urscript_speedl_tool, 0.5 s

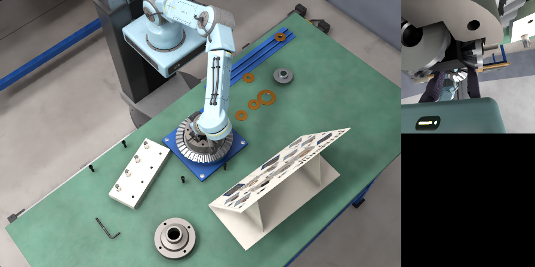R -78 1346 795, -40 80 45, -75 0 -66, 44. Base. Camera 1453, -3 87 49, 100 4 0

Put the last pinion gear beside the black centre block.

speedl(in_tool([0.001, 0.000, 0.000, 0.00, 0.00, 0.00]), a=5)
rq_move(46)
set_base([0.000, 0.000, 0.000])
